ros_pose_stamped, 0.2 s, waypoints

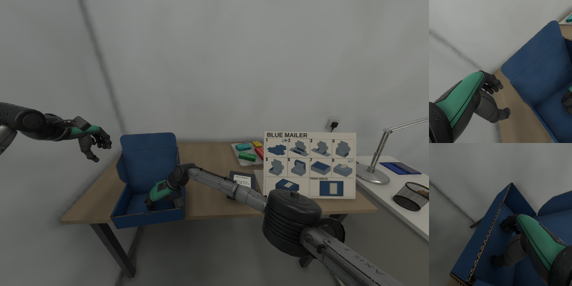R 562 156 767, 17 2 -99, -4 100 1, 72, tips 10 6 124, 21 95 125, 4 91 125, -12 93 122, -28 94 107. L 611 338 1010, 17 -1 -98, -98 7 -17, 49, tips 15 -15 124, 21 -79 125, 4 -80 125, -12 -80 122, -27 -82 110. Base. Camera 161 -9 1289, 86 -9 -50, -9 -100 1
right_pose: {position: {x: 0.5616, y: 0.1564, z: 0.7667}, orientation: {x: -0.021, y: 0.996, z: 0.007, w: 0.084}}
right_gripper: {position: 0.0721}
right_thumb: {thumb_x: 0.0105, thumb_y: 0.0063, thumb_z: 0.1242}
right_index: {index_x: 0.0209, index_y: 0.0954, index_z: 0.1247}
right_middle: {middle_x: 0.0043, middle_y: 0.0914, middle_z: 0.1251}
right_ring: {ring_x: -0.0125, ring_y: 0.0927, ring_z: 0.1218}
right_little: {little_x: -0.0279, little_y: 0.0941, little_z: 0.1074}
left_pose: {position: {x: 0.6109, y: 0.3379, z: 1.0099}, orientation: {x: -0.678, y: 0.730, z: -0.064, w: 0.059}}
left_gripper: {position: 0.0494}
left_thumb: {thumb_x: 0.0147, thumb_y: -0.0149, thumb_z: 0.1241}
left_index: {index_x: 0.0209, index_y: -0.0788, index_z: 0.1253}
left_middle: {middle_x: 0.0040, middle_y: -0.0796, middle_z: 0.1252}
left_ring: {ring_x: -0.0123, ring_y: -0.0802, ring_z: 0.1216}
left_little: {little_x: -0.0272, little_y: -0.0818, little_z: 0.1096}
base: {forward: 0.0000, left: 0.0000, turn_left: 0.000}

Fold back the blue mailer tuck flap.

right_pose: {position: {x: 0.5634, y: 0.1492, z: 0.7463}, orientation: {x: -0.020, y: 0.997, z: 0.007, w: 0.078}}
right_gripper: {position: 0.0735}
right_thumb: {thumb_x: 0.0149, thumb_y: 0.0029, thumb_z: 0.1247}
right_index: {index_x: 0.0211, index_y: 0.0909, index_z: 0.1250}
right_middle: {middle_x: 0.0043, middle_y: 0.0913, middle_z: 0.1251}
right_ring: {ring_x: -0.0124, ring_y: 0.0925, ring_z: 0.1218}
right_little: {little_x: -0.0279, little_y: 0.0942, little_z: 0.1074}
left_pose: {position: {x: 0.6235, y: 0.3331, z: 1.0226}, orientation: {x: -0.676, y: 0.732, z: -0.079, w: 0.042}}
left_gripper: {position: 0.0496}
left_thumb: {thumb_x: 0.0146, thumb_y: -0.0146, thumb_z: 0.1241}
left_index: {index_x: 0.0209, index_y: -0.0787, index_z: 0.1253}
left_ring: {ring_x: -0.0124, ring_y: -0.0801, ring_z: 0.1216}
left_little: {little_x: -0.0272, little_y: -0.0820, little_z: 0.1096}
